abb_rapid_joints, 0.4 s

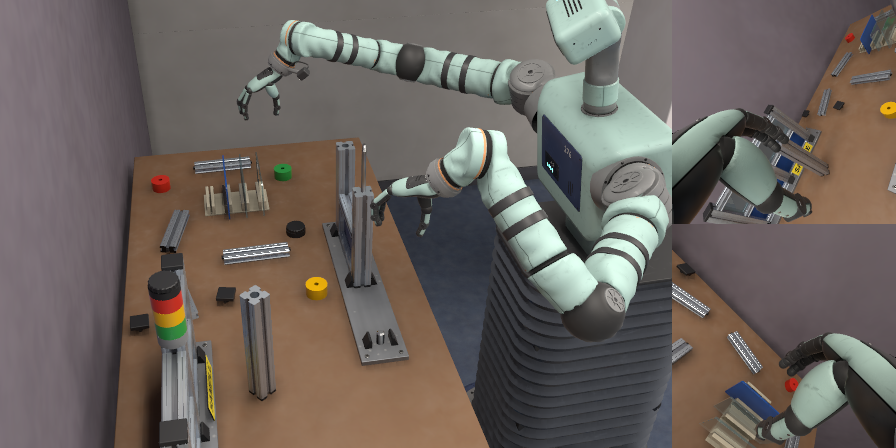R joints 77 61 -37 59 92 -87 38, 681 -402 310, 0 0 -100, 100 -3 0, 58, tips 6 5 104, 18 75 106, 3 76 106. L joints 67 67 -18 117 110 -106 63, 502 205 392, 12 -5 -99, -88 45 -13, 59, tips 6 -4 104, 18 -75 105, 3 -76 105. Torso joints 219. Base. Camera 805 1224 1142, -15 -80 -58, -98 18 0
T_ROB_R: MoveAbsJ [77.2,61.4,-37.3,59.5,91.5,-87.4,37.5], vmax, fine, tool0;
T_ROB_R: g_MoveTo 58.4;
T_ROB_R: Set_thumb [5.7,4.6,104.2];
T_ROB_R: Set_index [17.7,75.3,105.9];
T_ROB_R: Set_middle [3.3,75.7,105.7];
T_ROB_L: MoveAbsJ [67.3,66.9,-18.1,116.6,110.0,-106.0,63.0], vmax, fine, tool0;
T_ROB_L: g_MoveTo 58.6;
T_ROB_L: Set_thumb [5.8,-4.2,103.8];
T_ROB_L: Set_index [18.1,-75.3,105.2];
T_ROB_L: Set_middle [3.2,-75.6,105.3];
Set_torso [218.7];
Set_base [0.0,0.0,0.0];

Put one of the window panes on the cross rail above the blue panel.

T_ROB_R: MoveAbsJ [75.9,61.6,-33.2,62.0,90.1,-89.4,38.9], vmax, fine, tool0;
T_ROB_R: g_MoveTo 58.8;
T_ROB_R: Set_thumb [5.4,4.3,104.3];
T_ROB_R: Set_index [18.2,76.1,105.6];
T_ROB_R: Set_middle [2.7,76.2,105.9];
T_ROB_L: MoveAbsJ [71.2,73.4,-23.9,117.9,110.2,-97.9,61.3], vmax, fine, tool0;
T_ROB_L: g_MoveTo 59.3;
T_ROB_L: Set_index [18.5,-76.1,105.3];
T_ROB_L: Set_middle [3.2,-75.7,105.3];
Set_torso [199.0];
